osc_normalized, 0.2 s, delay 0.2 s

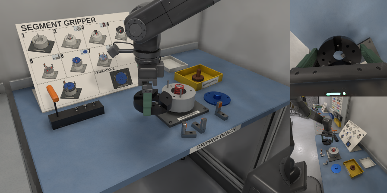R 441 258 106, 0 1 -100, 86 -51 -1, 110. Base. Camera -38 579 459, 72 -48 -51, -55 -84 1

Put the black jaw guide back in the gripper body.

[0.076, -0.267, 0.084, 0.000, 0.000, 0.000, -0.82, 0.000, 0.000, 0.000]
